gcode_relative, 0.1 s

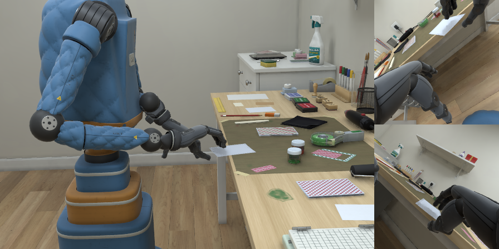R 401 -213 765, 64 26 -72, 67 27 69, 40, tips 17 18 124, 26 75 125, 6 75 125, -15 76 121. L 295 -46 694, 0 0 -100, -100 0 0, 96, tips 17 13 122, 29 -106 123, 6 -107 125, -18 -107 121. Camera 327 -1593 1222, 0 97 -26, 100 -1 -4

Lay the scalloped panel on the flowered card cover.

T1 G91 G1 X1.2 Y0.8 Z-3.0 A1.4 B-3.6 C0.0 S35.8
T1 M100 (thumb) 0.0 1.6 0.0
